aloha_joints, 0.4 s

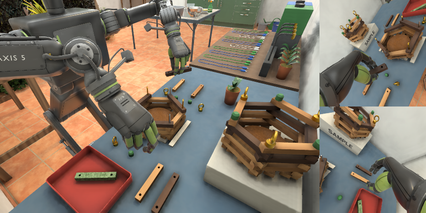R joints 113 44 -110 102 73 -64 63, 557 -188 161, -1 -1 -100, 100 1 -1, 33, tips 15 23 124, 24 71 125, 6 71 125, -10 40 66, -21 39 59. L joints 114 69 -108 125 83 -55 29, 431 211 149, 0 -1 -100, -85 52 0, 14, tips 15 -30 124, 24 -57 126, 6 -59 125, -10 -41 57, -22 -41 52. Torso joints 390. Base. Camera 758 -379 482, -45 64 -62, 83 56 -3
[1.985, 1.197, -1.878, 2.179, 1.450, -0.964, 0.501, 0.14, 0.015, -0.030, 0.124, 0.024, -0.057, 0.126, 0.006, -0.059, 0.125, -0.010, -0.041, 0.057, -0.022, -0.041, 0.052, 1.974, 0.769, -1.921, 1.773, 1.273, -1.111, 1.091, 0.35, 0.015, 0.023, 0.124, 0.024, 0.071, 0.125, 0.006, 0.071, 0.125, -0.010, 0.040, 0.066, -0.021, 0.039, 0.059, 0.390, 0.000, 0.000, 0.000]

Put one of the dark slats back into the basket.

[1.963, 0.950, -1.833, 2.141, 1.631, -0.871, 0.289, 0.00, 0.016, -0.041, 0.122, 0.023, -0.051, 0.124, 0.006, -0.056, 0.124, -0.010, -0.043, 0.056, -0.021, -0.041, 0.051, 1.973, 0.770, -1.922, 1.776, 1.270, -1.111, 1.094, 0.35, 0.015, 0.023, 0.124, 0.024, 0.072, 0.125, 0.006, 0.070, 0.125, -0.010, 0.040, 0.066, -0.021, 0.039, 0.059, 0.391, 0.000, 0.000, 0.000]
